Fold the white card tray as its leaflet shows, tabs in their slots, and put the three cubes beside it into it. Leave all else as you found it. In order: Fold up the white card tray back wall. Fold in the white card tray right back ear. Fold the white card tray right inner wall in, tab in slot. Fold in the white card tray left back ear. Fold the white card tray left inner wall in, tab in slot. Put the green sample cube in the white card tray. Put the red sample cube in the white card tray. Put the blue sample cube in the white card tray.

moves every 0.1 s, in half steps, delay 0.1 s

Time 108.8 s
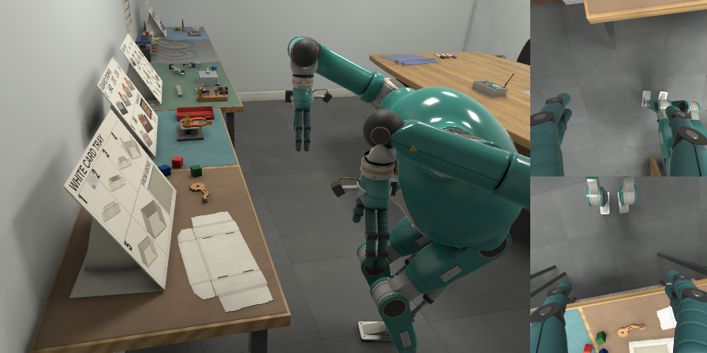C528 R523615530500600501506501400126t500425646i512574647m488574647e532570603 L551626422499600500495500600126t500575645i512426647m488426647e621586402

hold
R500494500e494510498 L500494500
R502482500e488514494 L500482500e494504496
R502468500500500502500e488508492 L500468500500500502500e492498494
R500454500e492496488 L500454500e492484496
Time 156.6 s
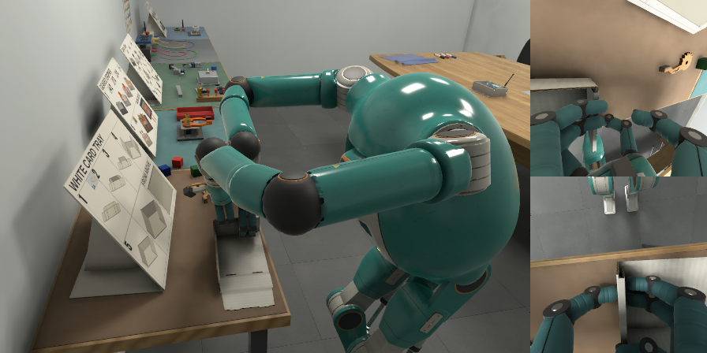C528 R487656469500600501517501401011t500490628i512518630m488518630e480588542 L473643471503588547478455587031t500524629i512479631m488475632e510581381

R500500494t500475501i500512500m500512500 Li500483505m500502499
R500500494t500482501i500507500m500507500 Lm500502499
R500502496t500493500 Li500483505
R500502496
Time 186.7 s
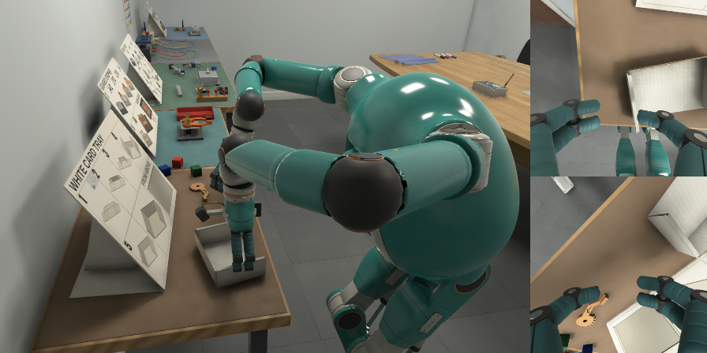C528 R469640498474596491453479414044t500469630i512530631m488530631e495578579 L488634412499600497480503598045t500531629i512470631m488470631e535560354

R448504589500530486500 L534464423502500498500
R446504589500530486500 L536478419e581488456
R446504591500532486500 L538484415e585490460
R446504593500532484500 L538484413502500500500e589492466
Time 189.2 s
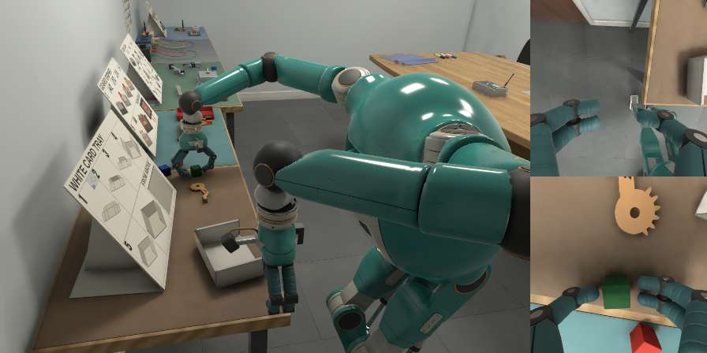C528 R443656548500600500412500453046t500468630i512531631m488531631e503579589 L504623377500600500480501598045t500531629i512470631m488470631e568556339

R500500500
Rt500503500i500496500m500496500
Rt500504500i500495500m500495500
Rt500506500i500495500m500495500
Rt500505500i500495500m500495500
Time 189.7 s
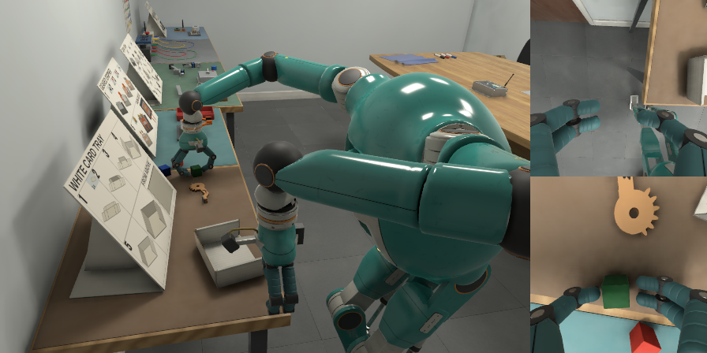C528 R443656548500600500412500453040t500470630i512527631m488527631e503579589 L504623377500600500480501598045t500531629i512470631m488470631e568556339

Rt500504500i500495500m500495500
Rt500503500i500495500m500495500
Ri500495500m500495500
Rt500503500i500495500m500495500
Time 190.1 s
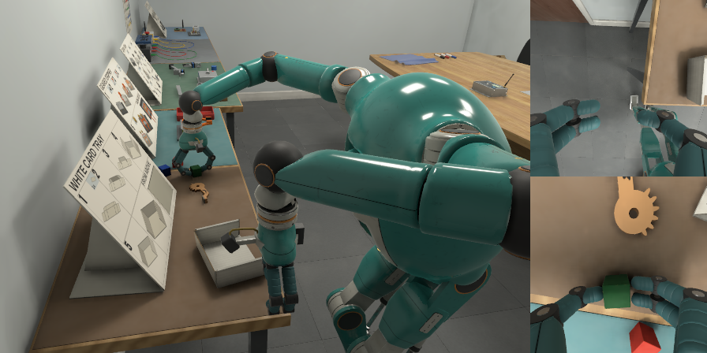C528 R443656548500600500412500453029t500475630i512522631m488522631e503579589 L504623377500600500480501598045t500531629i512470631m488470631e568556339

Rt500503500i500495500m500495500
Rt500500499i500499500m500499500
Rt500502498i500498499m500498499
Rt500506496i500496497m500496497
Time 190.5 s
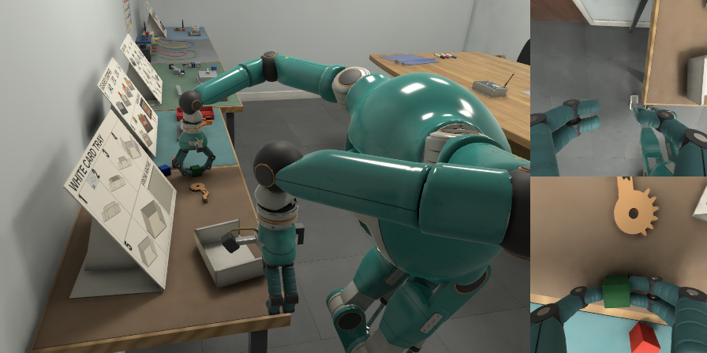C528 R443656548500600500412500453027t500475630i512519631m488519631e503579589 L504623377500600500480501598045t500531629i512470631m488470631e568556339

R500496500t500508497i500494497m500494497
R500466500t500507497
R502432496t500508498i500493498m500493498
R511416476
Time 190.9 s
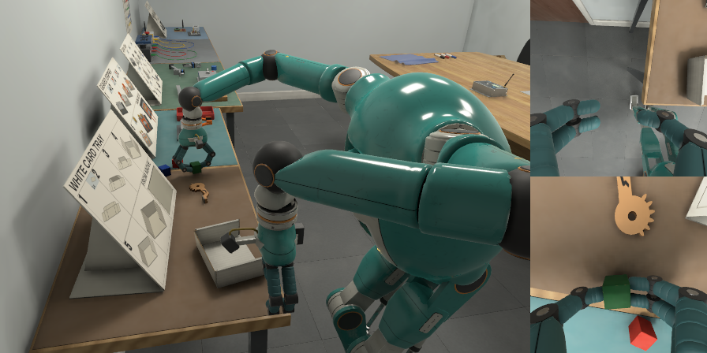C528 R443649548500600500412500453024t500477629i512518630m488519630e504576589 L504623377500600500480501598045t500531629i512470631m488470631e568556339

R519422452t500508497
R528452429i500493497m500493497
R536482411500502498500
R538500405e469504467
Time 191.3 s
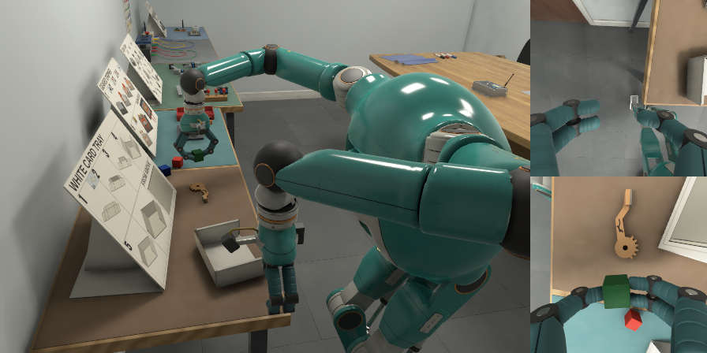C528 R449637533500600500411500454024t500477629i512518631m488518631e501574586 L504623377500600500480501598045t500531629i512470631m488470631e568556339

R538502403
R540502403
R540502405500502498500
R538504405
